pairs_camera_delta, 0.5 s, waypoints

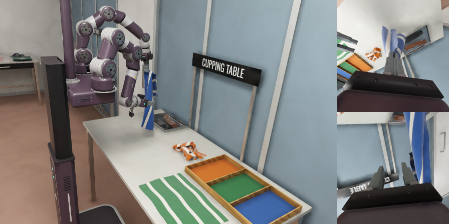R -122 -63 1647, 55 0 83, -81 -26 53, 47. L -149 -290 1773, 4 91 40, 19 -40 89, 3. Base. Camera 885, 6 -93 -36

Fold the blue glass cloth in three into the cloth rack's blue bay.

R: position x=-6 y=-8 z=+21 rotation rx=+1.8 ry=-2.0 rz=-1.9 | L: position x=+0 y=+0 z=+0 rotation rx=+0.5 ry=+9.5 rz=+4.1 grip=+1
